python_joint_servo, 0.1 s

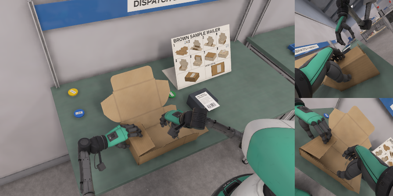R joints 35 22 -43 125 14 -105 49, 427 -53 1025, 1 0 -100, 100 2 1, 54, tips 15 12 125, 21 82 125, 4 81 126, -13 82 122, -27 84 109. L joints 47 34 -50 62 134 -76 -96, 495 82 958, -6 -67 -74, 7 73 -68, 64, tips 15 -7 124, 21 -86 126, 4 -86 125, -13 -87 121, -28 -89 109. Torso joints 340. Base. Camera 53 371 1834, 53 -41 -74, -55 -83 7
right.servo_j([0.609, 0.391, -0.755, 2.187, 0.236, -1.833, 0.856])
right.gripper.move(0.054)
right.move_thumb(0.015, 0.012, 0.125)
right.move_index(0.021, 0.082, 0.125)
right.move_middle(0.004, 0.081, 0.126)
right.move_ring(-0.013, 0.082, 0.122)
right.move_little(-0.027, 0.084, 0.109)
left.servo_j([0.825, 0.587, -0.873, 1.082, 2.345, -1.331, -1.675])
left.gripper.move(0.064)
left.move_thumb(0.015, -0.007, 0.124)
left.move_index(0.021, -0.086, 0.126)
left.move_middle(0.004, -0.086, 0.125)
left.move_ring(-0.013, -0.087, 0.121)
left.move_little(-0.028, -0.089, 0.109)
torso.move(0.340)
base.move(0.000, 0.000, 0.000)

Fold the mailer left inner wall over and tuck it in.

right.servo_j([0.673, 0.383, -0.722, 2.131, 0.245, -1.786, 0.810])
right.gripper.move(0.055)
right.move_index(0.021, 0.081, 0.125)
right.move_middle(0.004, 0.082, 0.126)
right.move_ring(-0.013, 0.082, 0.121)
left.servo_j([0.828, 0.585, -0.877, 1.077, 2.339, -1.330, -1.672])
left.gripper.move(0.063)
left.move_middle(0.004, -0.083, 0.125)
